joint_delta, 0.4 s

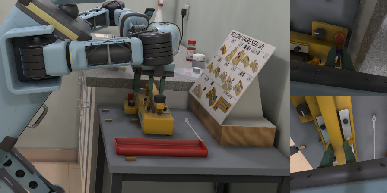R joints 132 9 -93 94 -80 88 -5, 461 30 105, 0 0 -100, 100 0 0, 25. L joints 143 47 -107 127 -80 80 77, 406 185 87, 0 0 -100, 0 100 0, 14. Torso joints 331. Base. Camera 217 -1636 536, 12 96 -25, 99 -10 9

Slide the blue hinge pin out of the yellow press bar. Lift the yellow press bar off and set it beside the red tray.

R499500499500499499500475 L502508503528499501520486 B500500500
